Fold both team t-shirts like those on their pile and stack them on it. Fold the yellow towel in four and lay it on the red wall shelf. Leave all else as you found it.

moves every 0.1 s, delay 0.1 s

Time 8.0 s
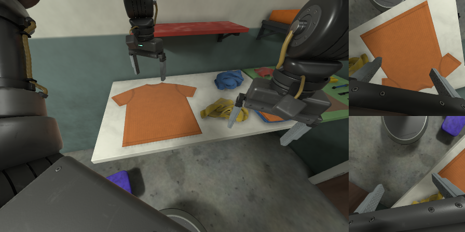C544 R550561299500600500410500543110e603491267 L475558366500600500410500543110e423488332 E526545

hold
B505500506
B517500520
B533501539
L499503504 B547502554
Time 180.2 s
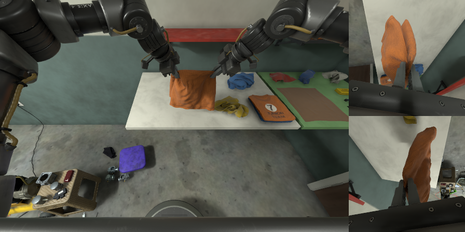C548 R542576385459582540501544410007e613520313 L503576386540582541499456590009e422515325 E500549

R487511549518500500500 L485511550518499500500
R487511550516501500500e481518516 L486513549516500500500
R487515550514501501500e478521517 L487515549514500500500
R486518548514500501500e477525517 L487516547514500500500
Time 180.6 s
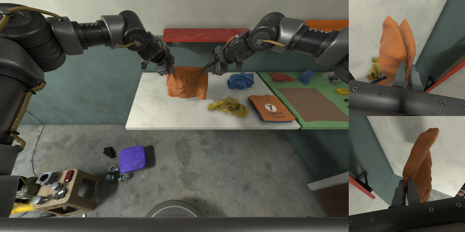C548 R537580405459570558501564423007e607527319 L497581405540570559499436577009e420523327 E500549

R488521541515500500500e482529514 L488519543515500500500
R491523533515500500500e488530510 L491523536515500500500
R495525518512501500500e497529505 L495527519512499500500
R499527504509500501500e505525501 L499528503508499499500
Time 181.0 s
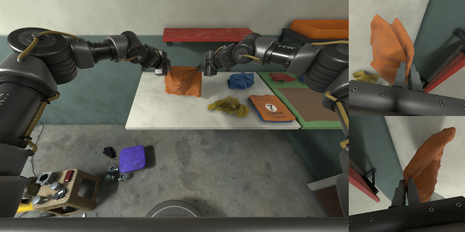C548 R532587419458560568501575434007e600537324 L493587420540560569500425566008e422533330 E500549

R500528494506500501500 L500530492506500499500
R500528489505500500500 L500530489505500500500
R499527486 L500529485
R501525483503500500500 L499527482503500500500
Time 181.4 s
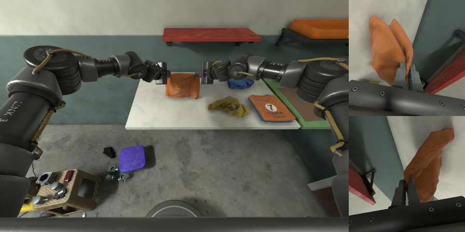C548 R531599421458552574501582443007e601546324 L493599421540552576499418557008e419542331 E500549

R502524480 L499525479e490512500
R501523478502500501500 L500523478502500500500e491510498
R501523477502500500500 L501522477502500500500e492511499
R501524476502500500500 L500524475e490513499
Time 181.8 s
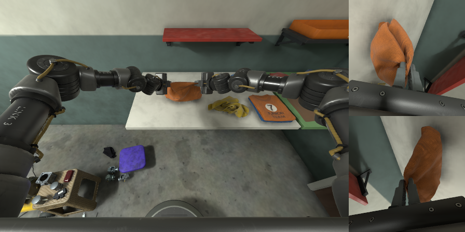C548 R532609414458550576501584445007e606552322 L492609414540550577499416555008e415547330 E500549

R500522476502500500500 L500522475502500500500e491513498
R499522476502500500500 L499522475502500500500e492512498
R499520476502500500500 L500518476502500500500
R499520476502500500500 L500518477502500500500
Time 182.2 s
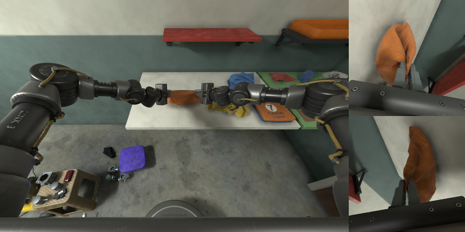C548 R532618404458548577501585447007e611558319 L493618404540548578499415553008e412552329 E500549

R499519476503500500500 L501518477502500500500
R500519475503500500500 L500518477503500500500
R500518475503500500500e507514493 L501518476503500500500
R500517475503500501500 L501518475503500500500e494519496
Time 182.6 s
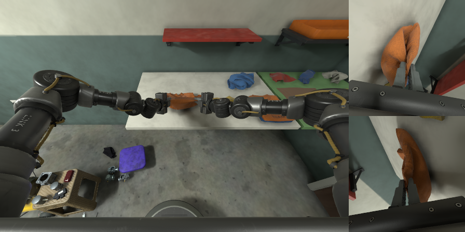C548 R531625395459546578501586450007e614565316 L493626395540546579499414550008e410558328 E500549

R500516476503500500500 L501517475503500500500e494524495
R500515477503500500500 L500516475503500500500e495524495
R499512480 L501513478e494522494
R500513481502500500500 L501513479502501500500e496524494
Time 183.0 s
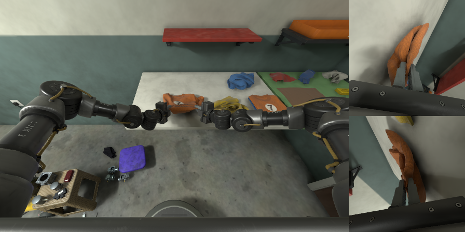C548 R531631386459544580501588452007e616570314 L493632387539544581500412548008e408566327 E500549

R500513482502500500500 L500512481503500499500e497522494
R500513482503500500500 L500512482e499521494
R500509486 L500510486502500500500e499520494
R500507489 L500506489502500500500e499516495
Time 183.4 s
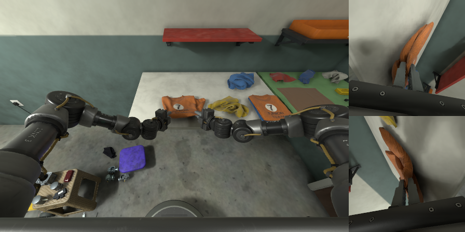C548 R531637378459541581501589455007e617576311 L493637378540541582499411545008e407574325 E500549

R500503494501500501500 L500503494e499509497
L500501497
hold
hold
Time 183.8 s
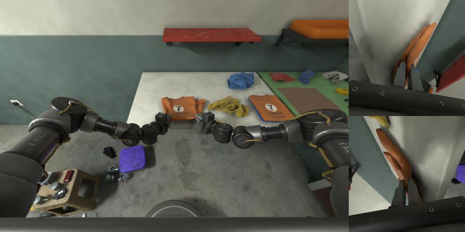C548 R532639375458540582500590456007e617579310 L493639375540540583499410543008e406578323 E500549

hold
R500498501500500500505 L500498500500500500504
R500497501500500500517 L500496501500500500516
R500495501 L500495501
R500496499500500500503 L500495499
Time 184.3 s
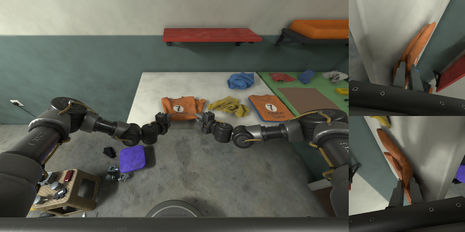C548 R532638376458540582500590456022e617578310 L493638375540540583499410544016e406578323 E500549

R501497495 L500497494
R503499489 L499499489499500500500
R504499482498500500500 L498500482498500500500e492506495
R506498479497500500504 L496498479497500500504e487509492
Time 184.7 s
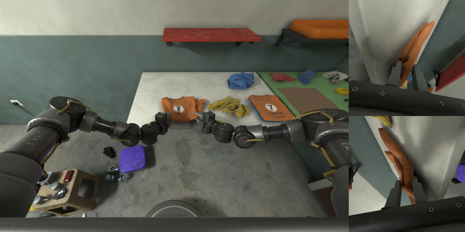C548 R532637374458540582500590456025e619578309 L493637373540540583499410544024e405578323 E500549

R507496479497499500500 L493495478497500500500e485506492
R510494481496500499500 L490494480496500500506
R511492486494499497500 L489493486494501503500
R511492491491498494500 L489493493491502506500
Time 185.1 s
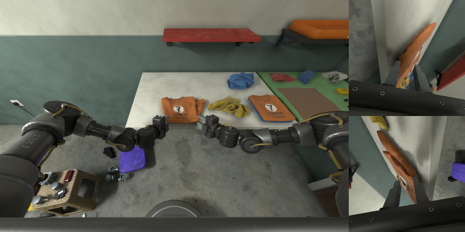C548 R535636366458544580501588452029e624576306 L490636365540544581499412548030e400580321 E500549

R511491496490498491500 L488490498490502508500e488469504
R510490499490498490504 L488490499490503509500e498462509
R511487501490498489500 L487487500490503511500e508457513
R514482502488497488500 L485484501488503513500
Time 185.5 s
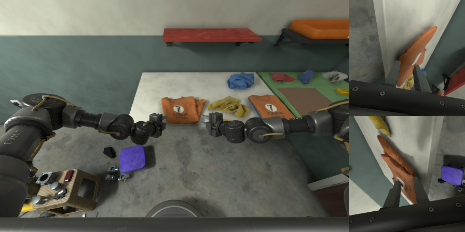C548 R539632363461556573510581443029e626563308 L486633363538556574508419557030e395569321 E500549

R516477503487497486497 L481480502486502514500
R518474502486497485500e480437512 L480478503485501515500
R518473502486497485500e478440509 L480477504486502515500
R519473503486498485500 L482477504486502515500
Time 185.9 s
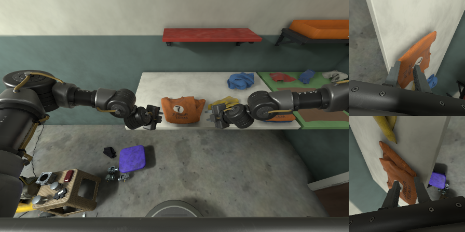C548 R545624364469573561525569432032e622542312 L480626363529573562524432569030e400552325 E500549

R518476505486498485500 L482481503486502514500
R515480506486498485500 L484484504485502514500
R512485506486496486500 L486488505486504514500
R508490506489491489500 L490491506489508510500
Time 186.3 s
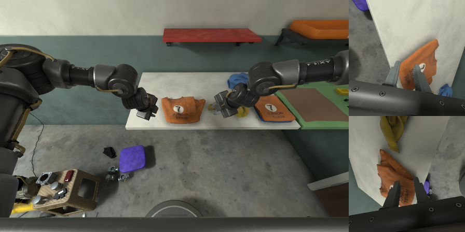C548 R552615366483587546539549422030e614524314 L473618365516587547537451579030e405537327 E500549

R507494508493486492500 L493494508492511507500
R506497509495483494500 L494496510494513504500
R505498512495482495500 L495496511495513504500
R505498514495482495500 L494496513495513503500
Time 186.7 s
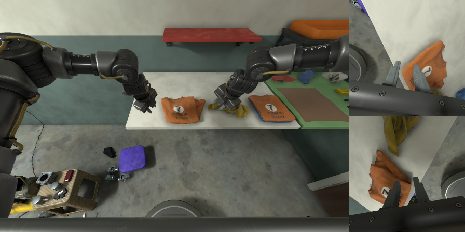C548 R554612368488593535554536424030e609520315 L470615367511593535550465579030e407533326 E500549

R504497516496482495500 L494496515495514503500
R504497518496482495500 L495496517495514503500
R503498519495481495500e484505510 L496497519495514504500
R504500521495482495500e480507512 L497497521495514504500
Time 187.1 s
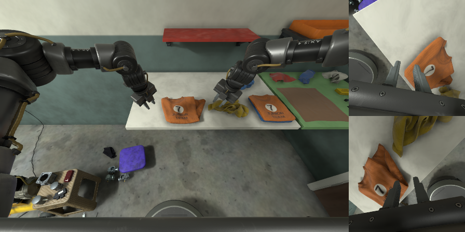C548 R556611375487596525576526440030e605519317 L467614373512596525568474569030e408531327 E500549

R504501522495482495500e477509513 L498498524495514504500
R504500523496482495500e474508513 L498499525494513504500
R502499522496483496500 L497499523495512503500
R502499518497486497500 L498499518496510502500
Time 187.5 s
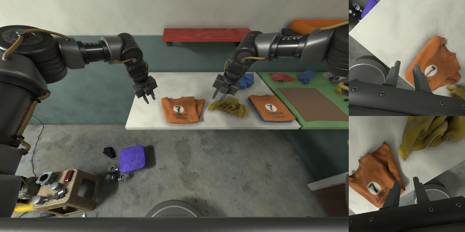C548 R558611383488598515590517459030e597522322 L466613382511598515580482557030e417530328 E500549

R501499513498491497500 L498500512498507502500
R500500506499495498500 L499500505499504501500
hold
hold
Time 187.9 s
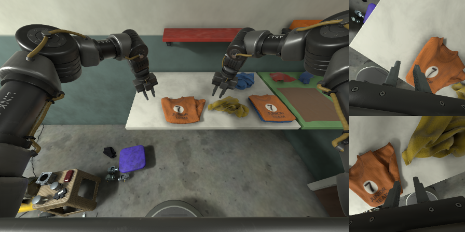C548 R558611388490599510595513471030e588523325 L466613387510599510586486549030e426531330 E500549

L500500500
R500499499500500500507
R496500493500499500500 L499500496501500501500
R491502483500498499520 L498499489501501502500
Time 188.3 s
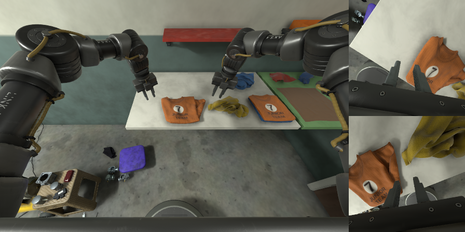C548 R558611389490599510595512472030e588523325 L466613388510599510587486548030e426531330 E500549

R485505468499496498500 L495498480502503503500
R480506456498494498517 L491498473502504504500
R476508449498493498500 L490499468502505504500
R474508449498492497512 L491500466502505504500e480489494
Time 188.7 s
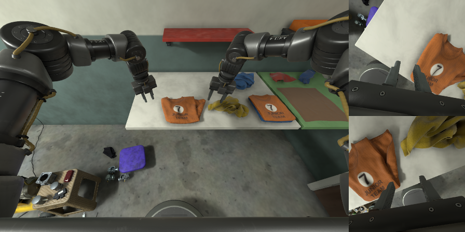C548 R553613378492599508597510477062e591521323 L464613381507599512588488545030e419528328 E500549

R474509449498492497500 L493500467502504504500
R474509449497492497512 L494499468502504505500
R474510448497493498500 L492499467502505505500
R473510449497493497513 L491497468502505505500
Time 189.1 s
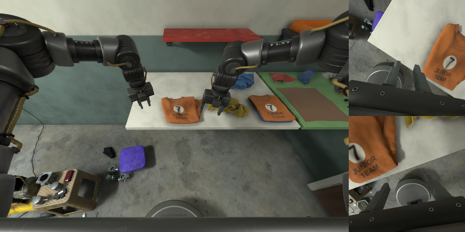C548 R543616358495600505599506487087e593520323 L461613368502599515591492540030e412525326 E500549

R474510448497493497500 L490497467501505505500
R474507447498492497505 L492497468501504504500e496483493
R479505453498493498500 L493499472501504504500e499481493
R484502464498495498500 L495499479501503503500
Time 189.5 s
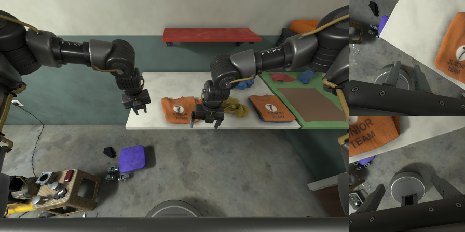C548 R534620341498600502600502495105e587521325 L458612357497598517594497534030e408521324 E500549

R492501480 L497500487
R496501492
hold
R500500500
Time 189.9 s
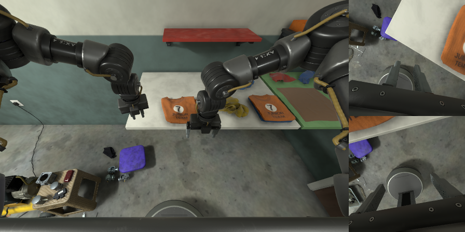C548 R529620328500600500600500501105e581520326 L456611350494598519595499531030e407517322 E500549

hold
hold
hold
B504500500
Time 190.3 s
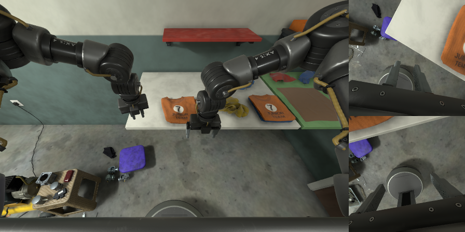C548 R529620328500600500600500501105e581520326 L456611350494598519595499531030e407517322 E500549

B515500500
B529500500
B542500500
B553500500
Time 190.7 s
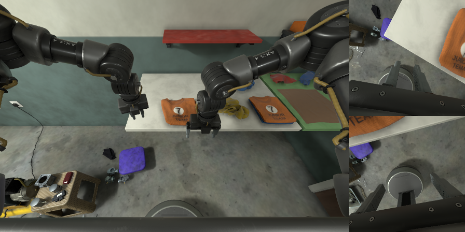C547 R529620329500600501600500501105e582520328 L456611351494598519595499531030e407517324 E500549

B561500501
B565500501
B566500501
B563500501
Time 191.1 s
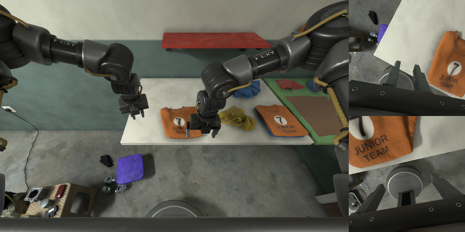C548 R529620328500600500600500501105e582520326 L456611350494598519595499531030e407517322 E500549

B558500501
B549500500
B537500500
B524500500
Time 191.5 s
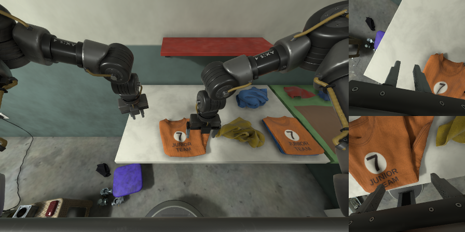C548 R529621328500600500600500501105e582520327 L456612350494598518595500531030e407517323 E500549

hold
hold
hold
hold
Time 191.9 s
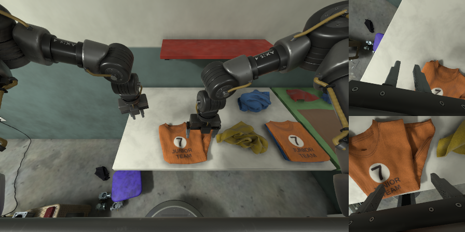C548 R529621328500600500600500501105e582520325 L456612350494598518595500531030e407517321 E500549

hold
R499501500
R495501491
R490501479
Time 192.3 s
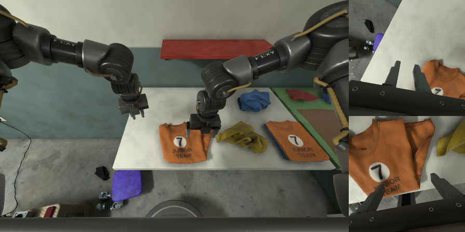C548 R529620328500600500600500501105e581520325 L456612350494598519595500531030e407517322 E500549

R485504469
R482507463
R479510459
R478511459
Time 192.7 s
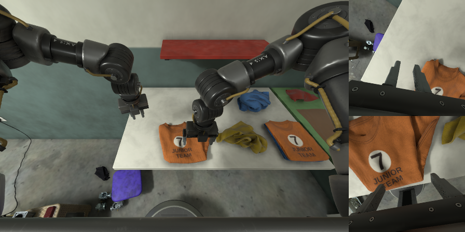C548 R524622318500600500600500501105e575521327 L456611350494598519595500531030e407517322 E500549

R479515464e460510504
R481519470
R485525477
R490528483
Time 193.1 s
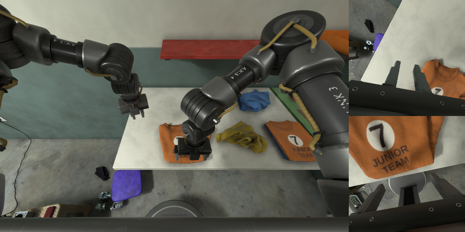C548 R515628304500600500600500501105e560526329 L456611350494598519595499531030e407517322 E500549

R495528492
R498526498
R500524504
R500522508
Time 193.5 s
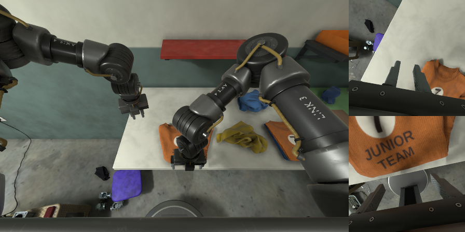C548 R513638299500600500600500501105e553536330 L456611350494598519595499531030e407517322 E500549

R499514512
R498507515
R497502517
R497501518
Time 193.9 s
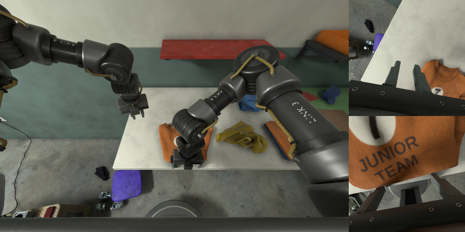C548 R512644303500600500600500501105e555542331 L456611350494598519595499531030e407517322 E500549

R496499522
R496498527e506493500
R495498529
R494499529
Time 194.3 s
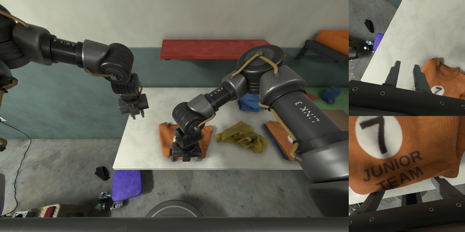C548 R511645312500600500600500501105e557541331 L456611350494598519595499531030e407517322 E500549

R495500530
R495500532
R495501532
R494501530
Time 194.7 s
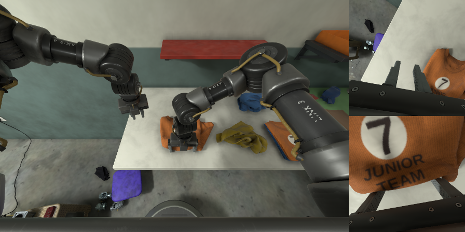C548 R509644324500600500600500501105e558540331 L456611350494598519595499531030e407517322 E500549

R494500529
R494500530
R494499531
R495498530500500501492
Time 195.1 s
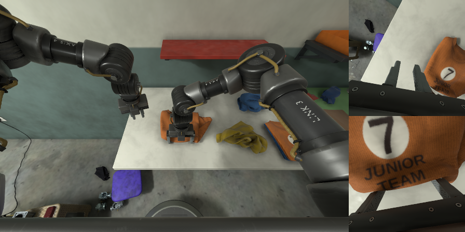C548 R507645336500600500600500501105e557541331 L456611350494598519595499531030e407517322 E500549

R496497526
R498496520500500500490
R500486508e496486498
R501475498501500500500e504479498
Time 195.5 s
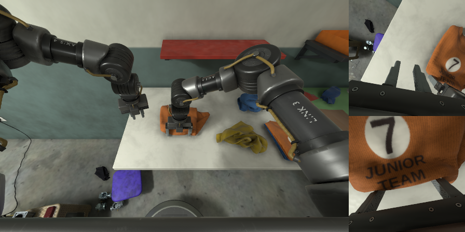C548 R505644346500600499600500501105e555541331 L456611350494598519595500531030e407517322 E500549

R503468495503500500500e509473497 L501499500501503500500
R506469499506500500490 L503500503503506501505
R514472510510500500490 L508504511505510501500
R522475519513500500460 L513509519507514501503
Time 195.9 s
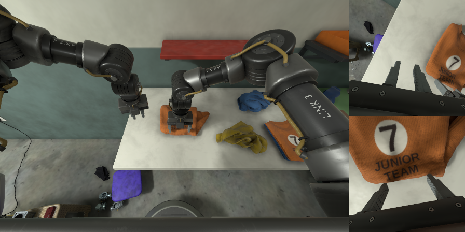C548 R506633346500600503600500501084e557532330 L456611351495598520596499527030e407517322 E500549

R532478528515500500460 L518514527508516501500
R537481530515500500460 L520516529508515502500
R534485526512500500500 L518513526506512501500
R526488519508500500460 L514510519504509501500
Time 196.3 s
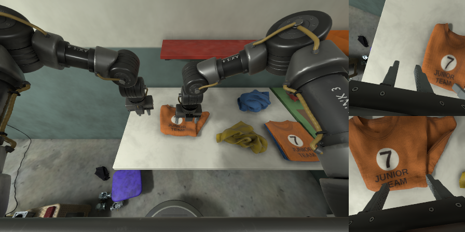C548 R515625353500598519600500501085e568524329 L461615358498596529599499511035e412522325 E500549

R513493510504500500467 L507505511503504500500
hold
hold
hold
